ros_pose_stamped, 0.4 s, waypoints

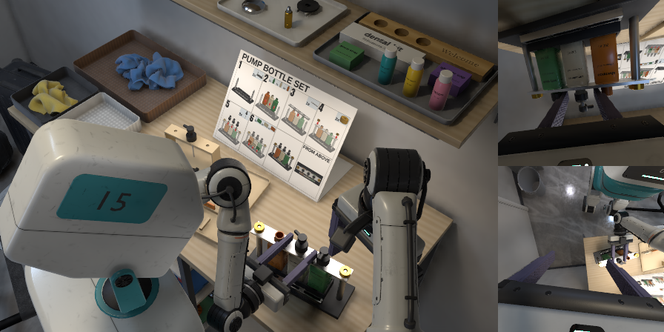R 396 -194 470, 0 0 -100, 0 100 0, 128. L 486 66 150, 96 25 -8, -25 97 0, 62. Base. Camera 16 -464 1226, 35 57 -74, 84 -54 -1
right_pose: {position: {x: 0.3956, y: -0.1945, z: 0.4696}, orientation: {x: 0.001, y: 1.000, z: 0.000, w: 0.000}}
right_gripper: {position: 0.1280}
left_pose: {position: {x: 0.4863, y: 0.0662, z: 0.1504}, orientation: {x: -0.092, y: 0.730, z: 0.087, w: 0.672}}
left_gripper: {position: 0.0618}
base: {forward: 0.0000, left: 0.0000, turn_left: 0.000}

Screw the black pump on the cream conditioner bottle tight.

left_pose: {position: {x: 0.4907, y: 0.0656, z: 0.2164}, orientation: {x: -0.156, y: 0.775, z: 0.034, w: 0.611}}
left_gripper: {position: 0.0568}
base: {forward: 0.0001, left: 0.0000, turn_left: 0.000}
